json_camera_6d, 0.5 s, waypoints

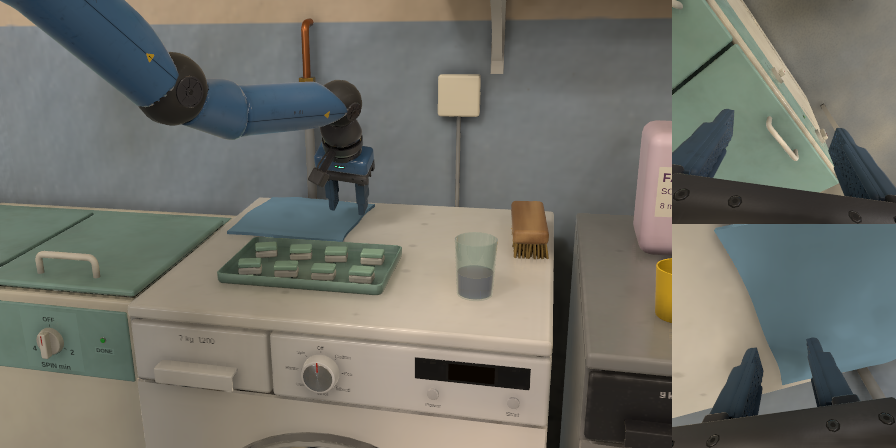R 23 -38 1422, 8 71 70, -95 -16 27, 45. L -751 -103 1276, 3 95 32, -87 19 -46, 94. Camera 498, -3 -95 -32
{"right": {"position": [0.023, -0.038, 1.422], "rotation": [-0.307, 0.681, -0.665, -0.948, -0.161, 0.274], "gripper": 0.045}, "left": {"position": [-0.751, -0.103, 1.276], "rotation": [0.499, 0.263, -0.826, -0.866, 0.186, -0.464], "gripper": 0.094}}

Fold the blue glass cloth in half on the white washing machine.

{"right": {"position": [0.027, -0.015, 1.441], "rotation": [-0.308, 0.680, -0.665, -0.948, -0.161, 0.274], "gripper": 0.045}, "left": {"position": [-0.750, -0.103, 1.276], "rotation": [0.499, 0.263, -0.826, -0.866, 0.186, -0.464], "gripper": 0.094}}
